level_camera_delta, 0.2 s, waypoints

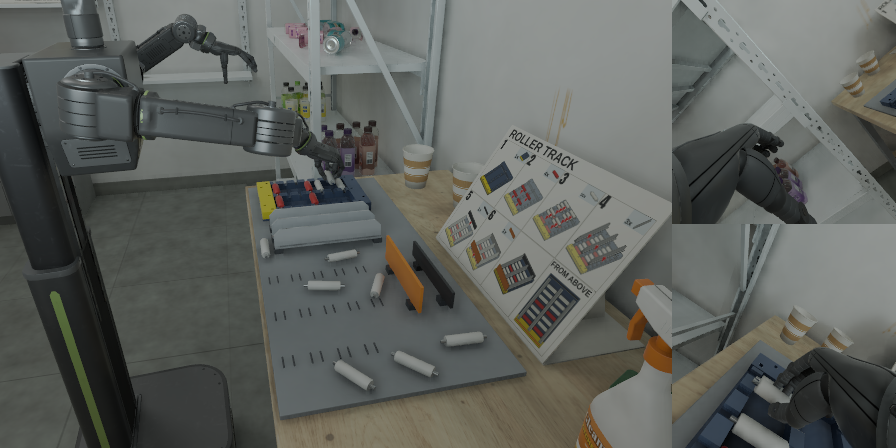R -18 479 1218, 10 98 20, 97 -14 18, 13, tips 12 26 105, 20 51 106, 5 52 105, -8 34 48, -18 34 44. L -301 260 1518, 30 95 9, -91 31 -27, 81, tips 13 10 103, 18 -89 104, 3 -90 105, -11 -90 102, -24 -88 86. Base. Camera 541, 0 46 89, 100 0 0

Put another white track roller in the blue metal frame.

R501509500504505502487t502514496i498492497m500496498r500500501l500500500 L500500500500500500500t500500500 B500500500
